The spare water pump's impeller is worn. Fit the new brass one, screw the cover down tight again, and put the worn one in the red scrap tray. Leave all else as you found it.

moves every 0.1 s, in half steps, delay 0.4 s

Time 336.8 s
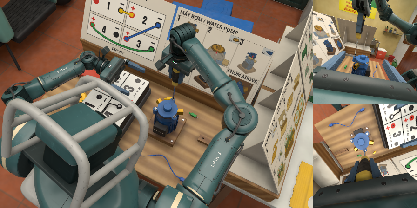C559 R526716408500600499420500561029e562672343 L490730415588500453453500412110e383732394

R499510502498444499500
R503510503498444501500
R503510503498446501500
R501510498500446500500
R500510500500444500500
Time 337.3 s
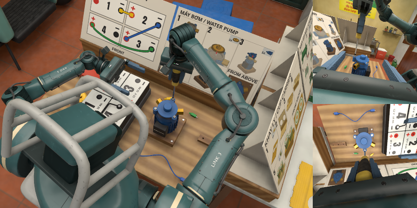C559 R526716408500600500404500529029e562672343 L490730415588500453453500412110e383732394

R500510500500444500500
R501510498500446500500
R500510500500446500500
R499510502498444499500
R499510502498444499500
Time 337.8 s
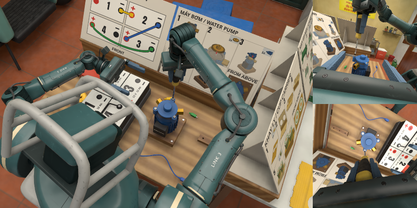C559 R526716408500600500402500480029e562674343 L490730415588500453453500412110e383732394

R500510500500444500500
R502510501499444502500
R502510501499444502500
R500508500500444500500
R500510500500444500500
